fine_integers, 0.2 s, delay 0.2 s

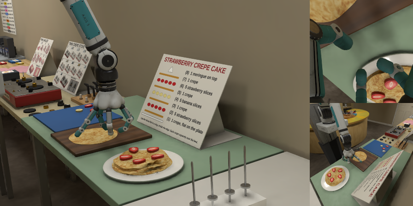R 485 -167 66, 0 0 -100, -3 -100 0, 48, tips 0 -32 133, 112 -36 129, 19 26 133, -19 26 132, -111 -36 131. Base. Camera -313 -1355 544, 62 74 -26, 75 -65 -6
48465,-16748,6643,31396,-405,-45,4837,0,-3224,13251,11246,-3644,12886,1880,2602,13291,-1905,2598,13240,-11130,-3597,13071,0,0,0

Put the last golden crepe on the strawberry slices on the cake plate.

48455,-9846,3741,31280,-3043,-20,4854,0,-3148,13328,11239,-3625,12924,1854,2535,13279,-1917,2603,13232,-11254,-3657,12958,-2,0,0
